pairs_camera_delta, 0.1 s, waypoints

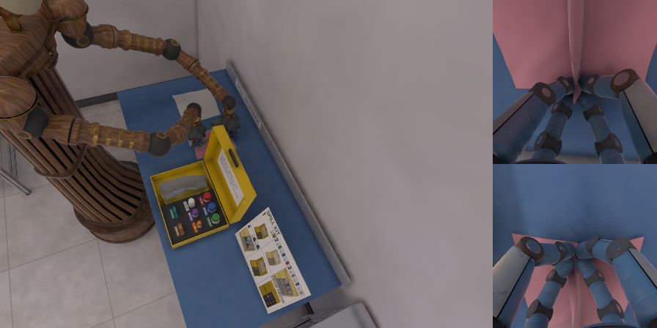R -313 -125 1818, -11 59 80, 38 -72 58, 7, tips 0 -13 177, 14 1 177, 2 14 177, -12 -1 177. L -103 -186 1884, -2 56 83, -92 -33 20, 9, tips 0 19 178, 10 2 182, 1 -10 183, -13 4 180. Base. Camera 2392, 11 -49 -86

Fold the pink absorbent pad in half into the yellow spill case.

R: position x=+1 y=-6 z=-11 rotation rx=-0.6 ry=+0.2 rz=-0.2 grip=-7 thumb thumb_x=+0 thumb_y=+2 thumb_z=-1 index index_x=-5 index_y=-1 index_z=-3 middle middle_x=-2 middle_y=-4 middle_z=-2 ring ring_x=+5 ring_y=+1 ring_z=-2 | L: position x=+2 y=-6 z=-11 rotation rx=-0.7 ry=+0.2 rz=-0.2 grip=-9 thumb thumb_x=+0 thumb_y=-4 thumb_z=-2 index index_x=-15 index_y=-2 index_z=-8 middle middle_x=-1 middle_y=+17 middle_z=-8 ring ring_x=+13 ring_y=-4 ring_z=-7 | base forward=+0 left=+0 turn_left=+0.0
